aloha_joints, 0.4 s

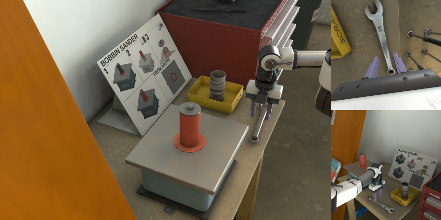R joints 113 83 -100 136 -102 88 -72, 478 -229 53, 0 0 -100, -99 -10 0, 39. Torso joints 606. Base. Camera 250 823 877, 40 -69 -61, -88 -48 -3
[1.967, 1.443, -1.745, 2.365, -1.782, 1.541, -1.259, 0.36, 0.606, 0.000, 0.000, 0.000]

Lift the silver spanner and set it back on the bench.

[1.970, 1.422, -1.792, 2.356, -1.830, 1.520, -1.272, 0.36, 0.602, 0.000, 0.000, 0.000]
